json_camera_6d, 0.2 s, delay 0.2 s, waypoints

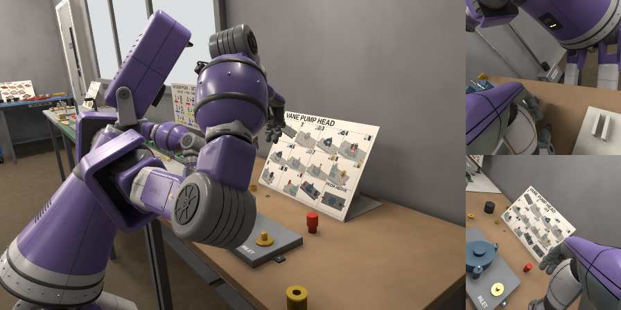R 66 -31 744, 7 95 30, 60 -28 75, 52, tips 15 13 124, 23 80 125, 6 81 125, -10 40 66. L -147 175 1191, 7 96 27, 2 -27 96, 9, tips 18 -30 107, 17 -65 108, 7 -43 74, -10 -40 66. Base. Camera 517, -7 -95 -30
{"right": {"position": [0.066, -0.031, 0.744], "rotation": [-0.800, -0.122, 0.588, 0.596, -0.282, 0.752], "gripper": 0.052, "thumb": [0.015, 0.013, 0.124], "index": [0.023, 0.080, 0.125], "middle": [0.006, 0.081, 0.125], "ring": [-0.010, 0.040, 0.066]}, "left": {"position": [-0.147, 0.175, 1.191], "rotation": [-0.997, 0.062, 0.041, 0.023, -0.272, 0.962], "gripper": 0.009, "thumb": [0.018, -0.030, 0.107], "index": [0.017, -0.065, 0.108], "middle": [0.007, -0.043, 0.074], "ring": [-0.010, -0.040, 0.066]}, "base": [0.000, 0.000, 0.000]}

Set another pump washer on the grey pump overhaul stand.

{"right": {"position": [0.066, -0.031, 0.745], "rotation": [-0.800, -0.122, 0.588, 0.596, -0.282, 0.752], "gripper": 0.053, "thumb": [0.014, 0.012, 0.124], "index": [0.023, 0.080, 0.125], "middle": [0.006, 0.081, 0.125], "ring": [-0.010, 0.041, 0.065]}, "left": {"position": [-0.150, 0.179, 1.192], "rotation": [-0.997, 0.063, 0.039, 0.021, -0.270, 0.963], "gripper": 0.009, "thumb": [0.018, -0.029, 0.107], "index": [0.017, -0.065, 0.108], "middle": [0.007, -0.043, 0.074], "ring": [-0.010, -0.040, 0.066]}, "base": [-0.001, 0.000, 0.000]}
